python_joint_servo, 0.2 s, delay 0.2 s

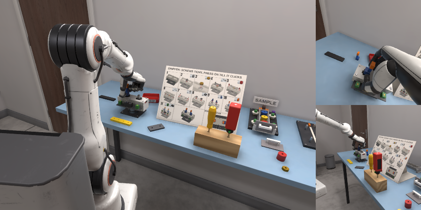R joints 0 -1 116 -15 25 28, 658 24 928, 17 22 -96, 92 -39 7, 20, tips 24 38 154, 24 95 156, 9 62 105, -14 57 93, -31 55 84. Torso joints 357. Base. Camera -353 -218 1391, 89 6 -46, 8 -100 2
arm.servo_j([0.002, -0.012, 2.018, -0.262, 0.435, 0.491])
arm.gripper.move(0.020)
arm.move_thumb(0.024, 0.038, 0.154)
arm.move_index(0.024, 0.095, 0.156)
arm.move_middle(0.009, 0.062, 0.105)
arm.move_ring(-0.014, 0.057, 0.093)
arm.move_little(-0.031, 0.055, 0.084)
torso.move(0.357)
base.move(0.000, 0.000, 0.000)

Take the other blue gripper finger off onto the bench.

arm.servo_j([0.002, -0.006, 2.029, -0.267, 0.417, 0.507])
arm.gripper.move(0.018)
arm.move_index(0.024, 0.093, 0.156)
arm.move_little(-0.030, 0.055, 0.084)
